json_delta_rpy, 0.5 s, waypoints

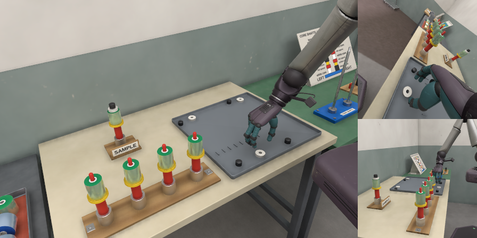R 341 209 68, 0 1 -100, -17 99 1, 51, tips 15 14 124, 24 80 125, 6 80 125, -10 40 66, -22 39 60. Base. Camera -308 597 628, 83 -14 -53, -21 -97 -7

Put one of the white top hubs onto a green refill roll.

{"arm": {"position": {"x": 0.0, "y": 0.4, "z": -13.1}, "rotation": {"roll": -0.1, "pitch": -0.1, "yaw": 0.1}, "grip": 0.53, "thumb": {"thumb_x": 0.1, "thumb_y": -0.4, "thumb_z": 0.0}, "index": {"index_x": -0.3, "index_y": 0.3, "index_z": 0.0}, "middle": {"middle_x": 0.0, "middle_y": 0.6, "middle_z": 0.0}, "ring": {"ring_x": -0.1, "ring_y": 0.0, "ring_z": -0.5}, "little": {"little_x": 0.3, "little_y": 0.1, "little_z": -0.4}}}
